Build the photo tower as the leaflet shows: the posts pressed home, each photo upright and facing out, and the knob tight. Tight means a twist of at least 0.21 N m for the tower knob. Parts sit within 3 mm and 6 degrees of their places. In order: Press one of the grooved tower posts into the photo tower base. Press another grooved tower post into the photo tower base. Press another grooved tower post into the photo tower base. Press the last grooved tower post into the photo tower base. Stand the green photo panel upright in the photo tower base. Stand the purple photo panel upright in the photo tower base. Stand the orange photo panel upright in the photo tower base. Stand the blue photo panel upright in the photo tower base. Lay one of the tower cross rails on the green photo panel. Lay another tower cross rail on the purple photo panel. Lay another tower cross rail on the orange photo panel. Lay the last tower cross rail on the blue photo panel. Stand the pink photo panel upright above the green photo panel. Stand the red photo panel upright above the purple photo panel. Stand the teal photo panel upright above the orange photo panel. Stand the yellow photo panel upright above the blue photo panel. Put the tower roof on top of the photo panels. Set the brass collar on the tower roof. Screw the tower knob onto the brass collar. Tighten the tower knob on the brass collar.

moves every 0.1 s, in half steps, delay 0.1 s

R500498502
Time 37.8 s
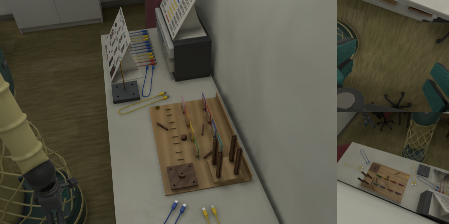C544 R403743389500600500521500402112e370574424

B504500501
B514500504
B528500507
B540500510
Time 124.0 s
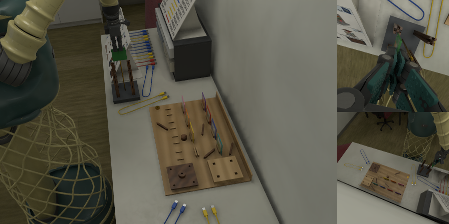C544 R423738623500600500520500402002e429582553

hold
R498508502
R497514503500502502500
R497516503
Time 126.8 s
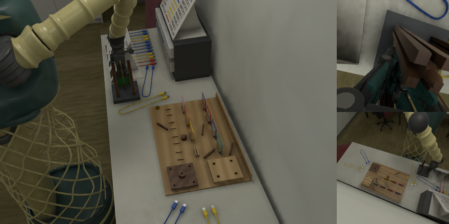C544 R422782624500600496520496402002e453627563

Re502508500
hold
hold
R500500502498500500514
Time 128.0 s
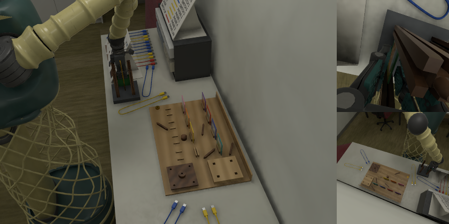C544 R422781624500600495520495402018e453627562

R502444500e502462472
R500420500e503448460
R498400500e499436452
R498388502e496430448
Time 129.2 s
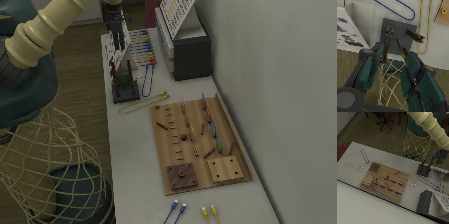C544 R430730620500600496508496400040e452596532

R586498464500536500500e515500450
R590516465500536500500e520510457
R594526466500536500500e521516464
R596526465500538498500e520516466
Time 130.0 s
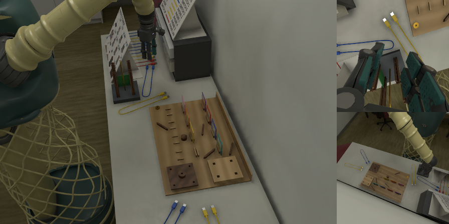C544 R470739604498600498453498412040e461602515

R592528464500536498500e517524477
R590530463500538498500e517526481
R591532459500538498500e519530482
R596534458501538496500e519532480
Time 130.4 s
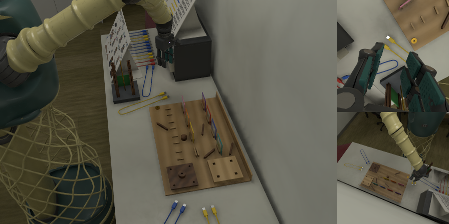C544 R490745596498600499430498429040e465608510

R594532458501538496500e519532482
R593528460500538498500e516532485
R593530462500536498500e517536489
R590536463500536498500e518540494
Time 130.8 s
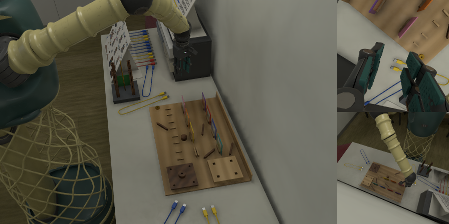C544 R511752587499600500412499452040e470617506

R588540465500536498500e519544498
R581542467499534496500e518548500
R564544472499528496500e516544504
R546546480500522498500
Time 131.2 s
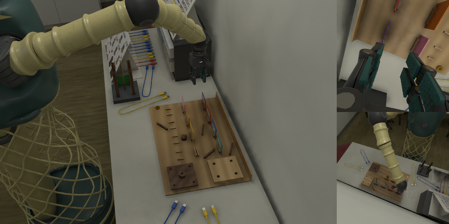C544 R527760580500600500404500473040e473625505

R529550490500514498500
R515556495500508498500
R506548499
R502534502e506526510
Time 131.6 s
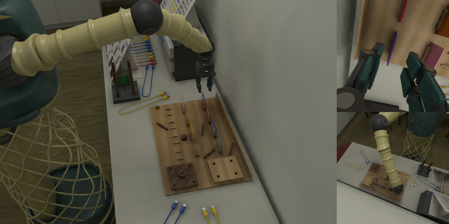C544 R533773578500600500402500483040e476636508

R500518502e503516503
Re500504498
hold
hold
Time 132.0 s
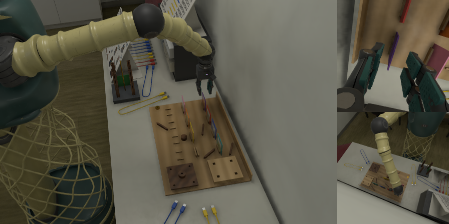C544 R533775578500600500402500482040e476638509

R498512502
R499526504
R499540504
R500546502
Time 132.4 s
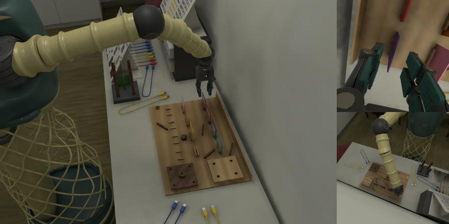C544 R533779579500600500402500482040e477639510

R500538502e505530505
R502522500
R500510500
hold
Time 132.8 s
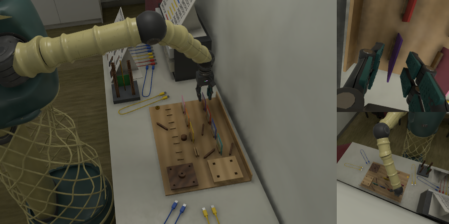C544 R534786579500600500402500482040e478646511

hold
hold
R500500500500500500460
hold
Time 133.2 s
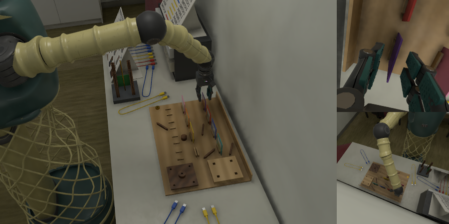C544 R534786579500600500402500482035e478646511

hold
hold
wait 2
R498498500
R500492500
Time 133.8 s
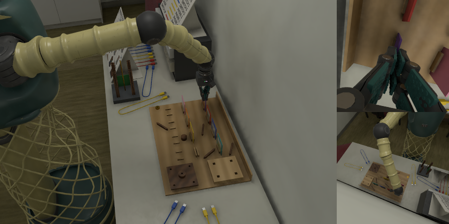C544 R534786579500600500402500482002e478646511

R502486502
R500474502
R500466500
R500470500
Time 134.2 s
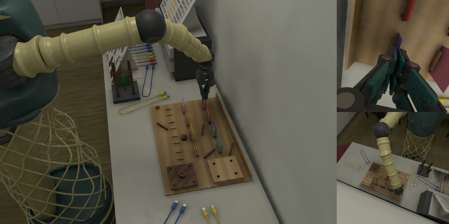C544 R534782579500600500402500482002e477642511

R498482500
R500492500
hold
hold
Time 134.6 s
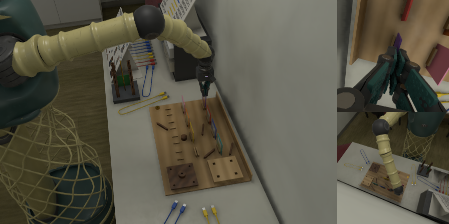C544 R534779579500600500402500482002e477640511

hold
R498486500e499492494
R498472500e497482487
R493458503500496500500e494472488
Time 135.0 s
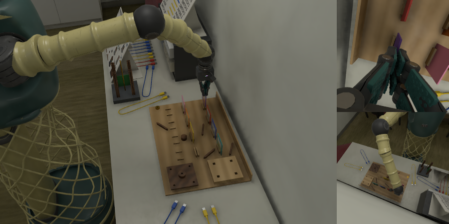C544 R534776579501600500402501482002e476638509

R488452508500488500500e494468492
R481452510500478500500e492466488
R471460510498472502500e492470488
R467466511498468502500
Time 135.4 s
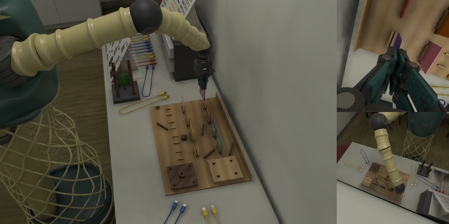C544 R529766580501600500405501468002e475631507

R462468514500464500500
R462470516500462500500
R461470518500464500500e494480488
R460474515500464502500
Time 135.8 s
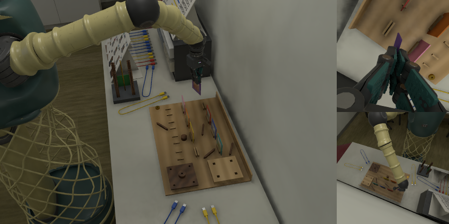C544 R521760584501600500418501443002e473625505

R460474513500464502500
R460476515500464502500
R459476517500464500500
R461474520500462500500e494484490
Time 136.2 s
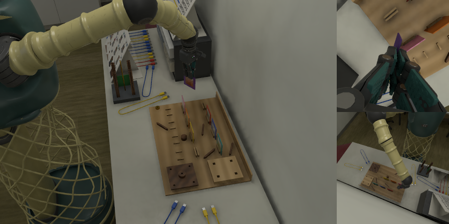C544 R512754587501600500436501423002e471620504

R459472519500462500500e496488489
R460472515500464500500e494484490
R462470516500464500500e494484492
R460472515500464502500
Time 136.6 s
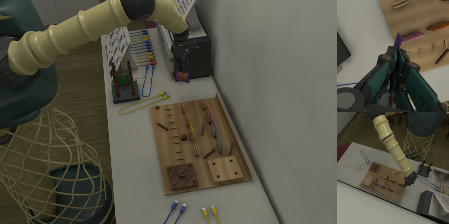C544 R505749590501600500458501409002e470617502

R460472513500464502500
R460474511500464500500
R460474513500464500500e496490491
R462472516500462502500
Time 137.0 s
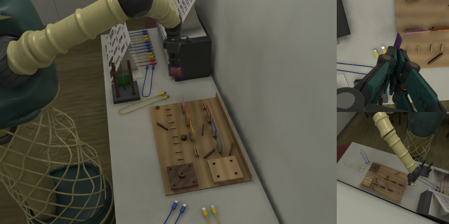C544 R495742593501600501488501401002e469613500

R462472514500462502500
R462474516500464500500
R458476515500464500500e497492497
R458476515500464500500e497494495
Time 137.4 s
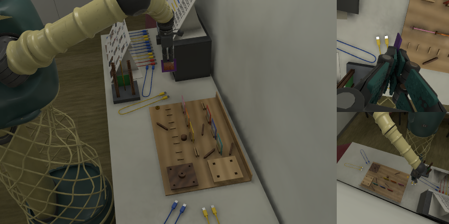C544 R486737597501600501516500401002e468611499

R460474513500464502500e497492495
R460472515500464502500e497492497
R458470515500464500500e495490497
R458470515500464500500e494490499
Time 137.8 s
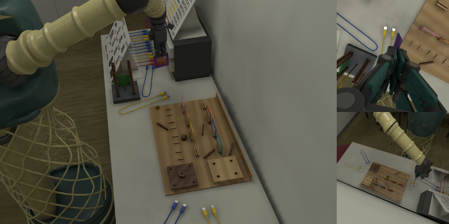C544 R478732599500600501539500408002e467609498

R458472515500464500500e496492501
R457472517500462502500e498494502
R460472515500462502500e498494502
R460472515500464500500e496494501
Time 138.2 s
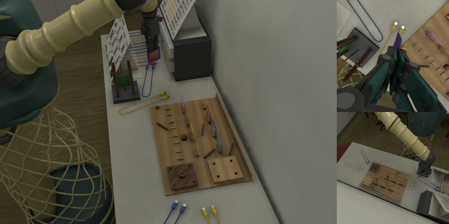C544 R468724603500600501566500425002e465606498

R458474515500464500500e495494503
R458474515500464500500e497496503
R462476514500464502500
R462476516500464502500
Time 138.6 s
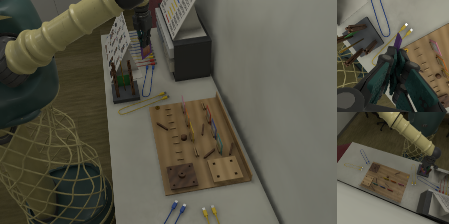C544 R459719606500600501584500446002e465605499

R461474518500464500500
R461474518500462500500e498498510
R462478516500462500500e502504509
R460488515500464500500e503506513
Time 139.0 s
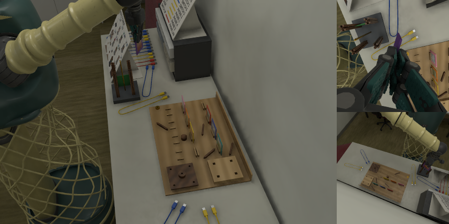C544 R452714609500600500595500469002e464604501

R457496519500464502500e503508521
R455508518500464502500e504512528
R455518518500464500500e506514528
R460528515500466500500e508520528
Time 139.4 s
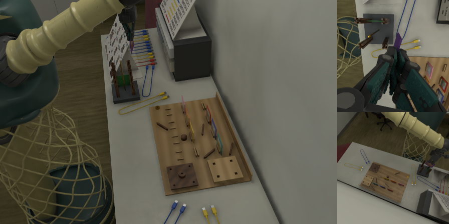C544 R442714613499600500600501496002e465606505

R467534511500470500500e508524527
R476544507500476500500e509526523
R485552505500484500500e511530523
R493562503500492500500e514534522
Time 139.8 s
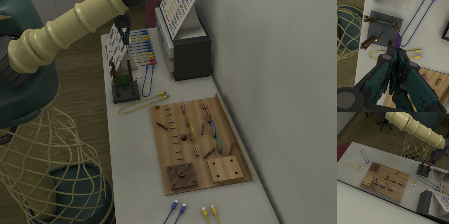C544 R435724615500600499598500518002e467612512

R498570500
R500558500
R500534500502500500500
R498514500
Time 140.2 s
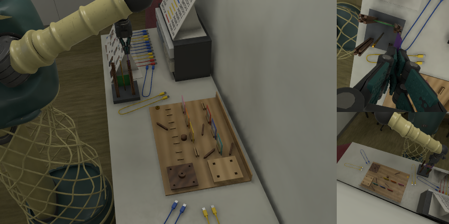C544 R435736615499600500598501519002e469618517

hold
hold
hold
R500508500498500500500
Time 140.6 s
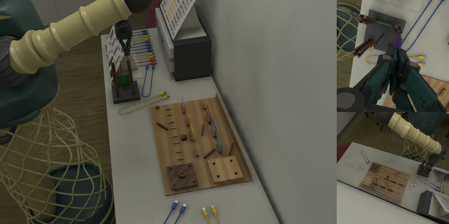C544 R435737615499600500598501519002e469618516

R500516500e502510509
R500518500e505516507
R500518500
R500518498
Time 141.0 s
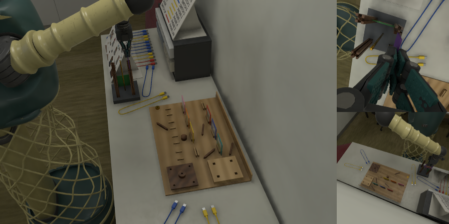C544 R435740615499600499598501519002e469620518

R500516500
hold
hold
hold
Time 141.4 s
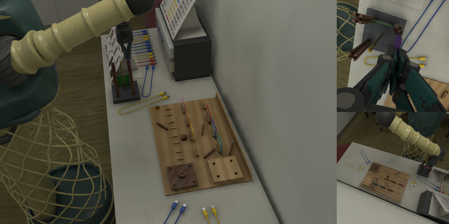C544 R435743615499600499598501519002e470621519

R498510498
R498522498
R500538500e505524515
R502550502e508534518
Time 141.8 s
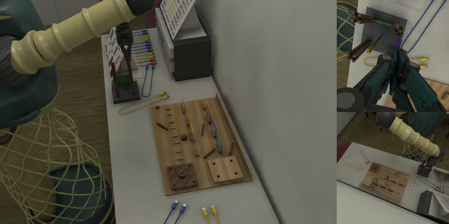C544 R435746615500600499598501520002e470622520

R502558500e508536518
R502556500e506536520
R502556500500500502500e509542514
R502556502499500504500e509544514
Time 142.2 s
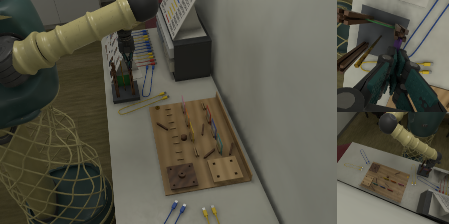C544 R435760615499600499598502520002e472632524

R504558501499500506500e510546510
R504560499499500504500e508544510
R502560498500500502500e508544510
R502556498
